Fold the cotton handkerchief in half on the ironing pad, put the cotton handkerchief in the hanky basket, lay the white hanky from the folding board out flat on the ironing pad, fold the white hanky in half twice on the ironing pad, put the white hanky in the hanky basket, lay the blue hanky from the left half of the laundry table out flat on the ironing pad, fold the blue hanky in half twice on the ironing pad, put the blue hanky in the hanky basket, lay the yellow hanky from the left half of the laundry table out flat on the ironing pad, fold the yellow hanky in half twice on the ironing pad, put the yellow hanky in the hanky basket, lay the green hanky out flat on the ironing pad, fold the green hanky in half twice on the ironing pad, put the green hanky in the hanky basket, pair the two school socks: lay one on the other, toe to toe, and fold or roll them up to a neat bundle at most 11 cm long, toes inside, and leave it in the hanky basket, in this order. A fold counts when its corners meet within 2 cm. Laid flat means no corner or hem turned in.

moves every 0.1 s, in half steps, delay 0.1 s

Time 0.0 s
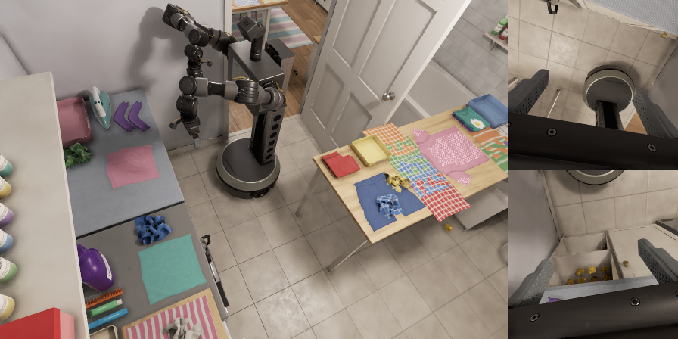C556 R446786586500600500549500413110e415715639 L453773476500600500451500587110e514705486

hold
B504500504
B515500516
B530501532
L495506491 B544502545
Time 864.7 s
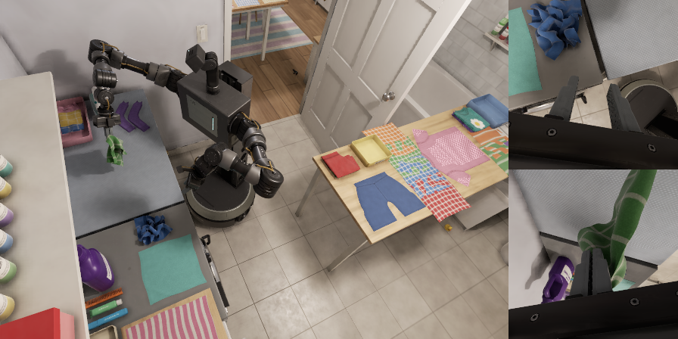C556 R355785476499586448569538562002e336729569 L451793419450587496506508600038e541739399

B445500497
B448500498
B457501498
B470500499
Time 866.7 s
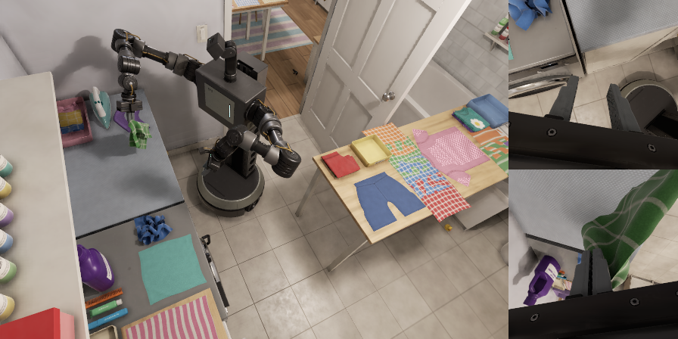C556 R373785499499585448569539561002e355729594 L469792442450587496506509599038e560739422

R509482488
R515462477498500500500
R524440463496500500500
R530426453
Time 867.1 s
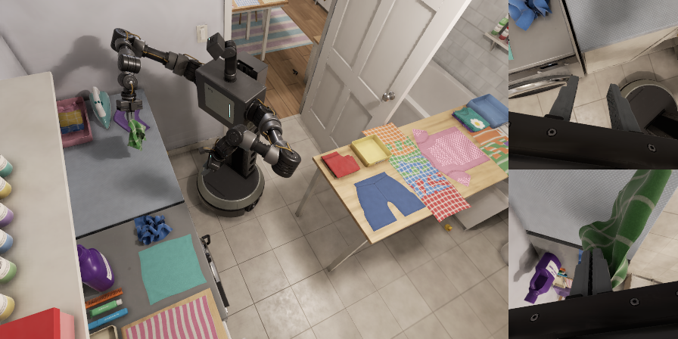C556 R375780496499585447569539561002e356727591 L469792442450587496506509599038e560739422

R532422450496500498500
R532420450
R530420451496502500500e538450460
R532420450494500500500e542448462
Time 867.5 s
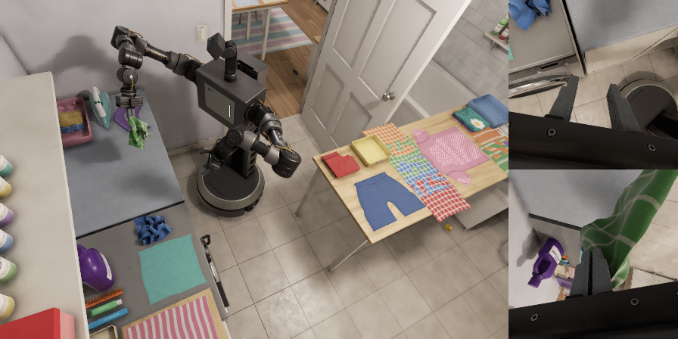C556 R382761485499584445570540559002e364715580 L469792442450587496506509599038e560739422

R532422450494500500500
R532422452
R528428455496500498500
R524436459496500498500
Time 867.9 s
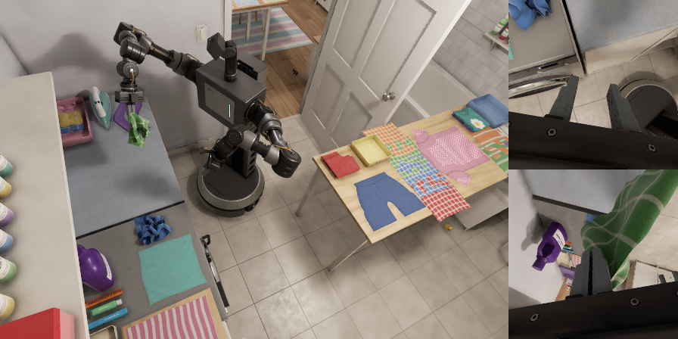C556 R388747476500582443570541559002e371708574 L469792442450587496506509599038e560739422

R518450469496502500500
R513468481
R506484490498500500500
hold
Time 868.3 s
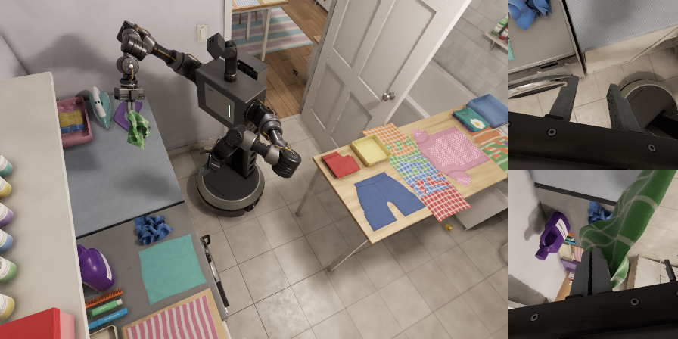C556 R392738470500581442571542557002e378702568 L469792442450587496506509599038e560739422

hold
hold
hold
R502498500
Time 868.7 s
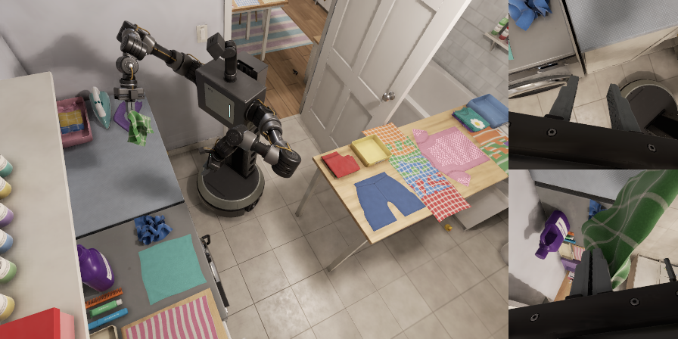C556 R391738470500581441570542558002e378702568 L469792442450587496506509599038e560739422

hold
E501500
E516498
E544494
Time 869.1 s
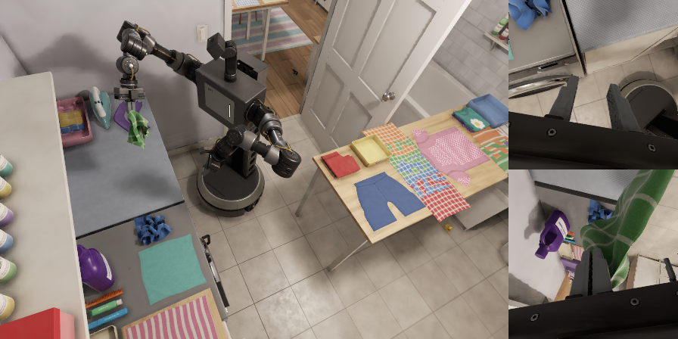C556 R392738470500581441570542558002e378702567 L469792442450587496506509599038e560739422

E578489
E606485
E619483
E614484
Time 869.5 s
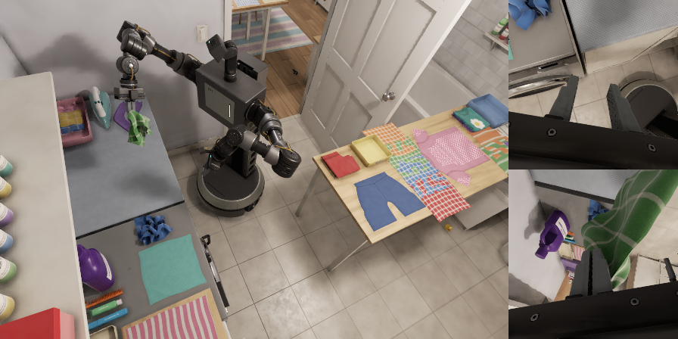C556 R392738470500581441570542558002e378702568 L469792442450587496506509599038e560739422

E591487
E557492
hold
hold
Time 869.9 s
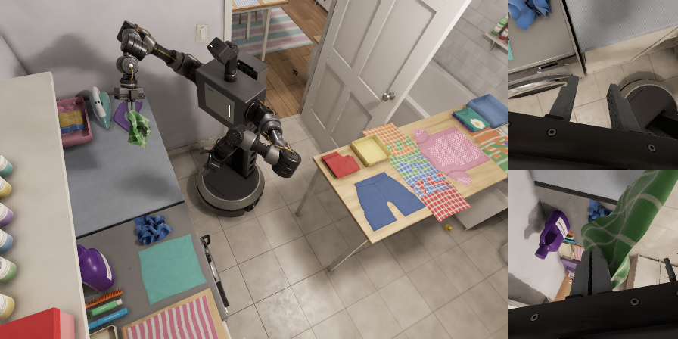C556 R392738470500581441570542558002e378702568 L469792442450587496506509599038e560739422

hold
hold
hold
hold
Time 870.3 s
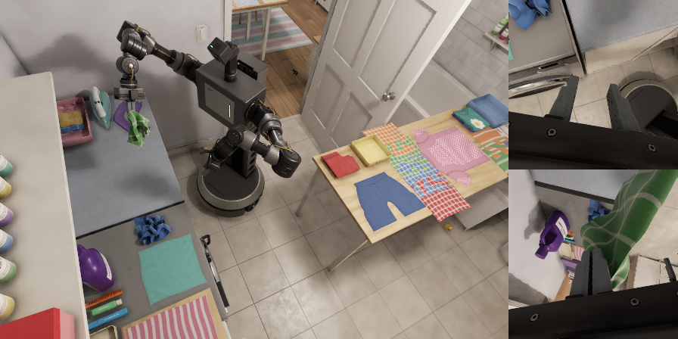C556 R392738470500581441570542558002e378702568 L469792442450587496506509599038e560739422

hold
hold
hold
hold
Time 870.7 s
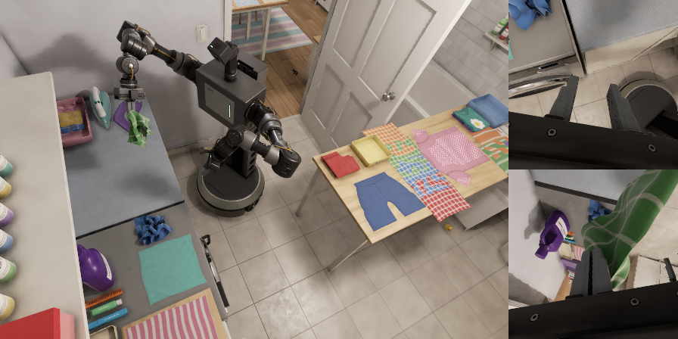C556 R392738470500581441570542558002e378702568 L469792442450587496506509599038e560739422

hold
hold
hold
hold
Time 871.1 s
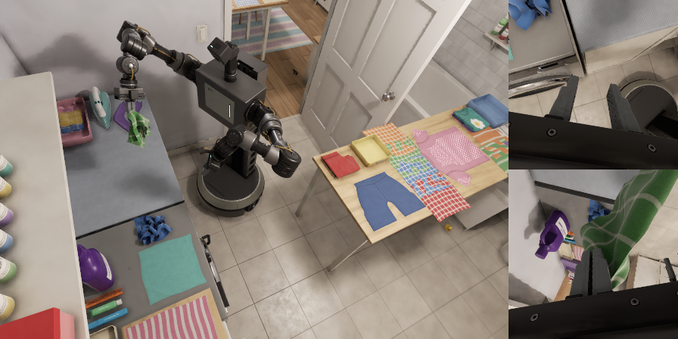C556 R392738470500581441570542558002e378702568 L469792442450587496506509599038e560739422

hold
hold
hold
hold
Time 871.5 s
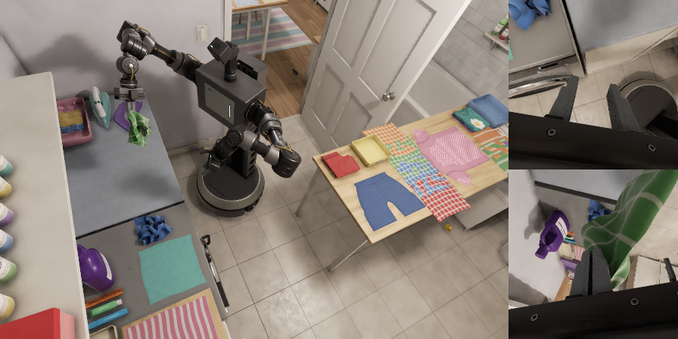C556 R392738470500581441570542558002e378702568 L469792442450587496506509599038e560739422

hold
hold
hold
hold
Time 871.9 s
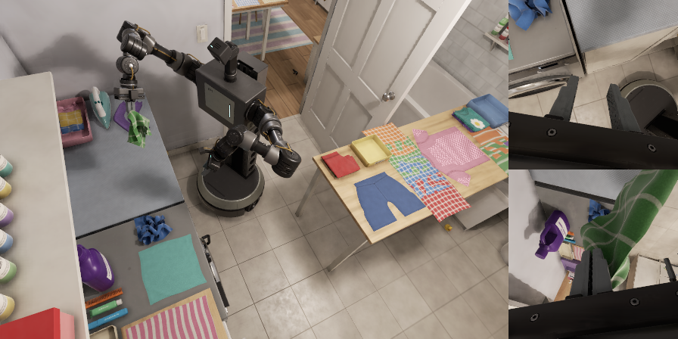C556 R392738470500581441570542558002e378702568 L469792442450587496506509599038e560739422

hold
hold
hold
hold
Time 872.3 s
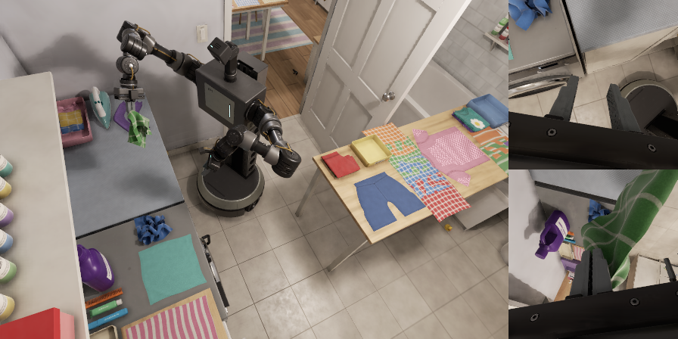C556 R392738470500581441570542558002e378702568 L469792442450587496506509599038e560739422

hold
hold
R501502499500494500500 L492490500503502503500
R501502496500488500500 L482478501506504506500
R503504494500482500500 L472466500509508508500
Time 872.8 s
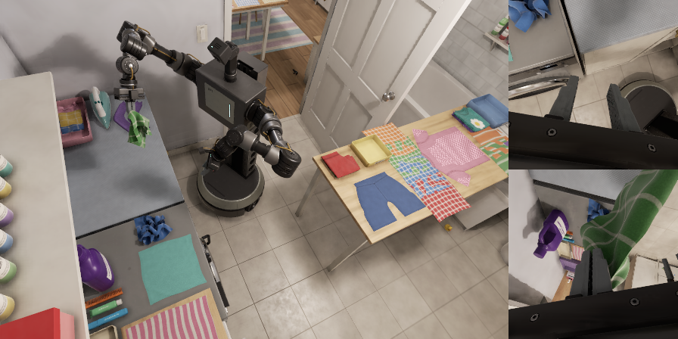C556 R392738469502581441569541560002e378702567 L468791442449586497507507599038e560739422

R503506492499478501500 L465458502511510511500
R506506491499474501500 L462454502513510513500
R506506491500474500500 L462454502511510511495
R506506491500474500500 L460454503510510513500
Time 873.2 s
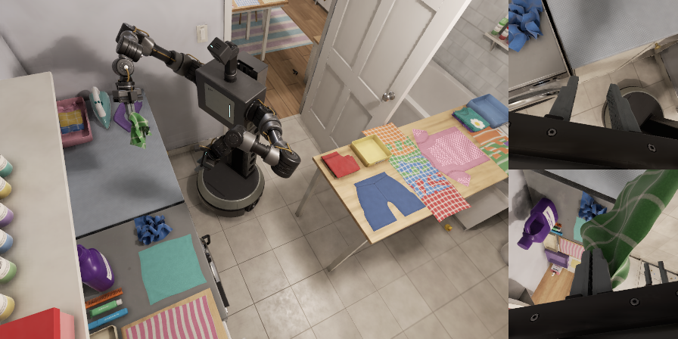C556 R393739468512581442556542571002e376705566 L460781442442581509514499599038e558739422

R506506491500474500500 L459454504511510514495
R504506493500474500500 L460454506513510513505
R506506491500476500500 L462454507511508511500
R506506491499476501500 L462454507511508511500
